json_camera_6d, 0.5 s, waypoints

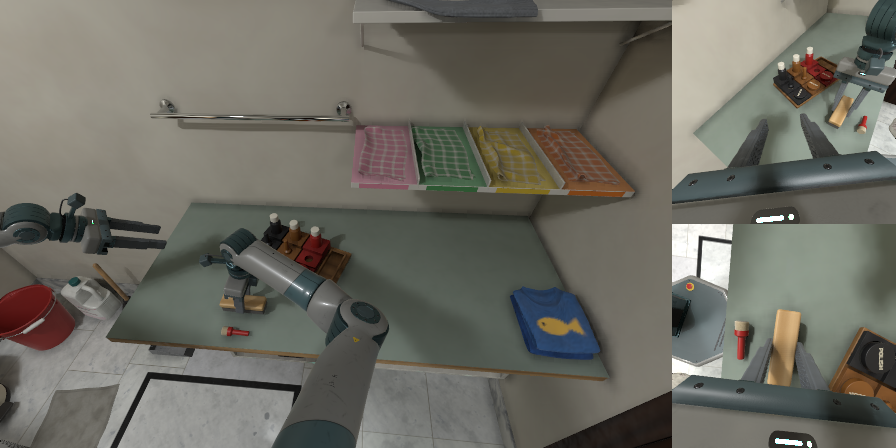R -274 229 911, -18 68 71, 12 -70 70, 41. L -494 35 855, 64 14 75, 57 57 -59, 60. Base. Camera 834, -3 -71 -71
{"right": {"position": [-0.274, 0.229, 0.911], "rotation": [-0.976, -0.211, -0.049, 0.116, -0.703, 0.701], "gripper": 0.041}, "left": {"position": [-0.494, 0.035, 0.855], "rotation": [0.510, -0.810, -0.288, 0.570, 0.570, -0.592], "gripper": 0.060}, "base": [0.000, 0.000, 0.000]}

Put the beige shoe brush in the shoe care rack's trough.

{"right": {"position": [-0.248, 0.201, 0.883], "rotation": [-0.938, -0.337, 0.079, 0.301, -0.679, 0.669], "gripper": 0.031}, "left": {"position": [-0.494, 0.035, 0.855], "rotation": [0.511, -0.810, -0.288, 0.570, 0.570, -0.592], "gripper": 0.060}, "base": [0.000, 0.000, 0.000]}
